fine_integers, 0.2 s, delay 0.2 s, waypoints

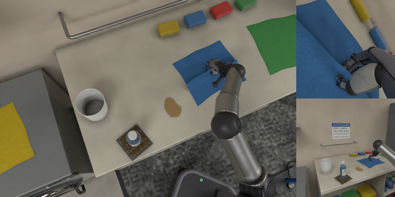R 339 -612 910, -3 -5 -100, 75 -67 1, 7, tips 14 35 100, 18 50 102, 4 59 103, -11 64 102. Camera 460 -54 1877, 11 -30 -95, -93 -38 1
33869,-61238,90974,28380,12724,-689,727,1358,3473,9995,1759,5047,10209,387,5871,10296,-1060,6426,10248

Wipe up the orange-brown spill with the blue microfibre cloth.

33877,-61224,90638,28369,12717,-667,6538,1274,-455,10302,1770,7931,10435,378,7062,10516,-1060,7012,10246
